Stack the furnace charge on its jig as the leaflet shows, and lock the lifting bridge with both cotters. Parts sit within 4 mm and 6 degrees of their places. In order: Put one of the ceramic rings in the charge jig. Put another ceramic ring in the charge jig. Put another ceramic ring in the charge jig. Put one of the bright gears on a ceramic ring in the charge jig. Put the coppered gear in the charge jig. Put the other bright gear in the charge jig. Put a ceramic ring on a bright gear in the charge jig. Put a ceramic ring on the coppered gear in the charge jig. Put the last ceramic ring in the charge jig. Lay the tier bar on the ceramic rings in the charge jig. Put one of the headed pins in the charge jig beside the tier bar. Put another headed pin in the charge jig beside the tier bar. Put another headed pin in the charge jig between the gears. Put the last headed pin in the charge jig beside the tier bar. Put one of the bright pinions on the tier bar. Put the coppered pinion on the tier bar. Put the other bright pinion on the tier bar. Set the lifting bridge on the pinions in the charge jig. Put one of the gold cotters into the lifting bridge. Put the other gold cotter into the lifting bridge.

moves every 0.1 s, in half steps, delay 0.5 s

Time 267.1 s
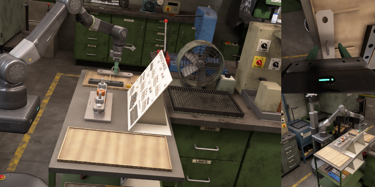C523 R484670714500600500501500400068e419568663

R496512500
R496508499
R497504497
R499502497
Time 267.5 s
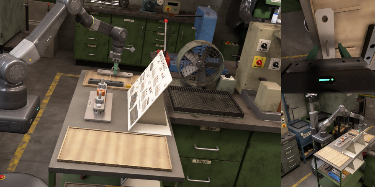C523 R483673714500600500501500400068e419569663

hold
R499498497500500500473
hold
hold
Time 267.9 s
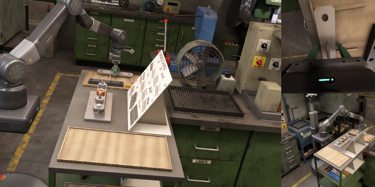C523 R482675714500600500501500400068e420570664

hold
hold
hold
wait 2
R499492497
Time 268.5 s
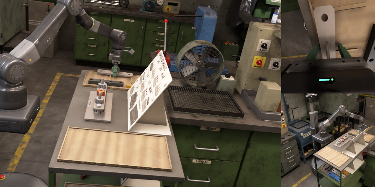C523 R483675714500600500501500400060e420570664

R501484498
R501472498
R498460495501502498500
R497446486501506498500
R494440476500510500500
R495440466500514500500
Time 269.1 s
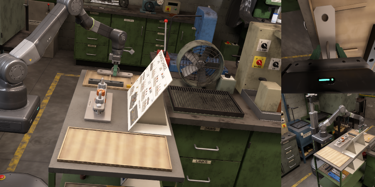C523 R483675714500600500501500400050e420570664

R497444456500520500500
R497444445500524500500
R495444438500528500500
R493446433501530498500
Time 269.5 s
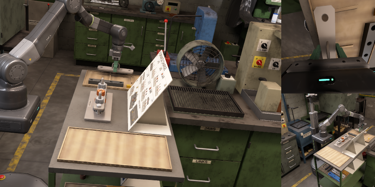C523 R482666712500600500497500400050e417565660

R493452433501530498500
R493458433500528500500
R495462432500528500500
R494470430500530500500
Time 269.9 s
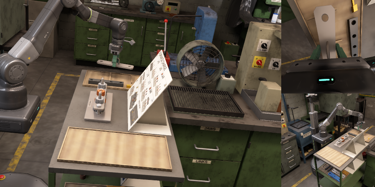C523 R482655701500600500479500402050e414557651

R492476424500530500500
R491480422500530500500
R489480419500530500500
R490482417500528500500
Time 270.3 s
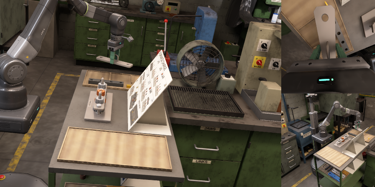C523 R481647686500600500457500410050e409549641

R490482417500528500500
R488480419500530500500
R486478422498530499500
R488484423498530499500
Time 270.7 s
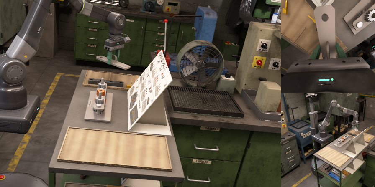C523 R479643670500600500437500422050e405543631

R492490424500530500500
R494494423500528500500
R492494423500528500500
R492494423500530500500
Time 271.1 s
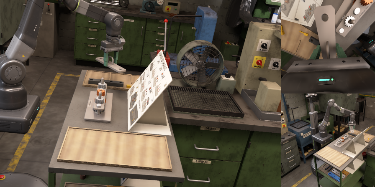C523 R477640652500600500422500438050e400539622

R492496423500530500500
R492494423500528500500
R492492424498528499500
R494496430498528499500
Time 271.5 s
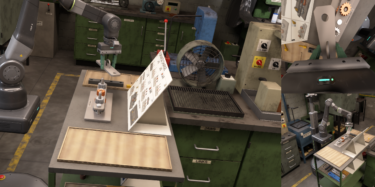C523 R475640635500600500410500457050e396537615

R495502438500524500500
R494506453500518500500
R494506466498512499500
R495508479498508499500
